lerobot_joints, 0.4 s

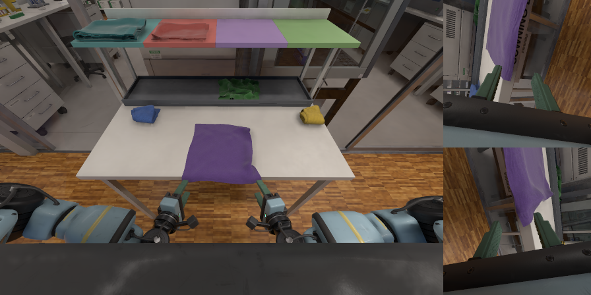R joints 73 43 -115 123 -39 -80 22, 410 -138 796, 91 20 -35, 36 0 93, 53. L joints 78 40 -122 123 -37 -82 26, 413 133 795, 91 -21 -35, -36 0 -93, 50. Torso joints 441. Base. Head 0 52. Camera 170 0 1347, 62 0 -78, 0 -100 0
{"right_j1.pos": 72.7, "right_j2.pos": 42.9, "right_j3.pos": -115.1, "right_j4.pos": 123.3, "right_j5.pos": -38.7, "right_j6.pos": -79.6, "right_j7.pos": 22.0, "right_grip.pos": 48, "left_j1.pos": 78.5, "left_j2.pos": 39.9, "left_j3.pos": -121.6, "left_j4.pos": 122.6, "left_j5.pos": -36.6, "left_j6.pos": -82.2, "left_j7.pos": 26.3, "left_grip.pos": 45, "t1.pos": 441.4, "forward.pos": 0.0, "left.pos": 0.0, "turn_left.pos": 0.0, "pan.pos": -0.1, "tilt.pos": 51.5}

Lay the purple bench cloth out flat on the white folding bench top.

{"right_j1.pos": 71.9, "right_j2.pos": 42.4, "right_j3.pos": -115.3, "right_j4.pos": 121.9, "right_j5.pos": -40.5, "right_j6.pos": -79.7, "right_j7.pos": 22.7, "right_grip.pos": 45, "left_j1.pos": 77.7, "left_j2.pos": 39.4, "left_j3.pos": -121.8, "left_j4.pos": 121.3, "left_j5.pos": -38.1, "left_j6.pos": -82.4, "left_j7.pos": 26.9, "left_grip.pos": 45, "t1.pos": 441.4, "forward.pos": -0.1, "left.pos": 0.0, "turn_left.pos": 0.0, "pan.pos": 0.0, "tilt.pos": 51.4}
